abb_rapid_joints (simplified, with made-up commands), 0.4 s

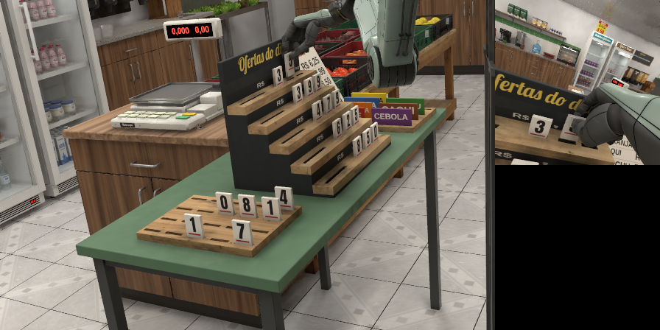R joints 73 22 98 49 -84 -28, 430 -495 1074, 43 12 -89, 82 -47 33, 0, tips 24 65 141, 28 87 150, 7 40 110, -13 46 71. Torso joints 739. Base. Camera 19 1319 1391, 30 -90 -32, -95 -27 -13
MoveAbsJ [73.4,22.1,98.5,48.7,-84.3,-28.4], v10, fine, tool0;
g_MoveTo 0.0;
Set_thumb [24.0,64.8,141.3];
Set_index [27.6,87.2,150.4];
Set_middle [7.2,40.2,110.3];
Set_ring [-13.4,45.7,71.0];
Set_torso [739.4];
Set_base [0.0,0.0,0.0];

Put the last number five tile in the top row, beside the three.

MoveAbsJ [73.3,22.4,97.5,49.0,-84.1,-29.1], v20, fine, tool0;
Set_thumb [19.8,62.8,142.0];
Set_index [27.5,85.3,150.1];
Set_middle [7.5,41.0,109.9];
Set_ring [-13.5,46.1,71.8];
Set_base [0.0,0.1,0.0];
